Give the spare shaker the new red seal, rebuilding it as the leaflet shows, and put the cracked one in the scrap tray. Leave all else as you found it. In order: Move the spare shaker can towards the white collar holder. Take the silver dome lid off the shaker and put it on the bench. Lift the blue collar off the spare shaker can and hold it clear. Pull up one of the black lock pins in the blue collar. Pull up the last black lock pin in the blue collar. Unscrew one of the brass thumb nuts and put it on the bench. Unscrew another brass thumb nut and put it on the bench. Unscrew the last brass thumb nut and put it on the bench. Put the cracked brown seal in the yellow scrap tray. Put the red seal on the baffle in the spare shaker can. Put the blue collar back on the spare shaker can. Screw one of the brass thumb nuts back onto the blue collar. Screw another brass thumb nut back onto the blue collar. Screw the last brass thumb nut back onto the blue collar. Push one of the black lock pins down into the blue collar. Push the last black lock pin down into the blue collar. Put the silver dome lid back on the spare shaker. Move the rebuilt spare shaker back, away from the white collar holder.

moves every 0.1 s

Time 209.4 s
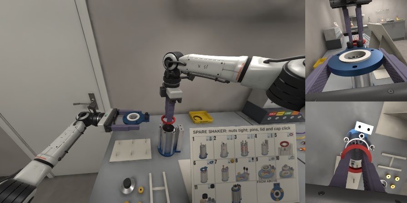C529 R524579351500600500515500401026e578515299 L490578351600500501501499400101e414585276

hold
hold
hold
hold
R502500500
R504500499
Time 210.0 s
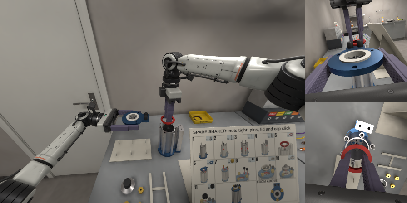C529 R524579351500600500515500401026e578515299 L489578351600500501501499400101e413585276

R505500499
R504499500
R502499500
R501500499
hold
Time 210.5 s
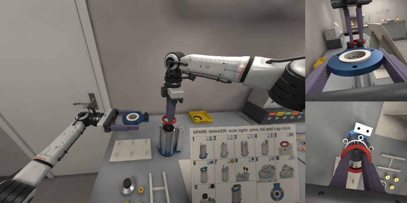C529 R525579351500600500515500401026e579515299 L490578351600500501501499400101e413585276

R500500500
hold
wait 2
R500502500
R500505500
R500506500
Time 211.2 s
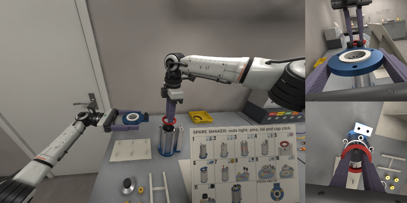C529 R525580351500600500515500401026e579515299 L490578351600500501501499400101e413585276

R500505500
R500505500
R500506500
R500506500
R500505500
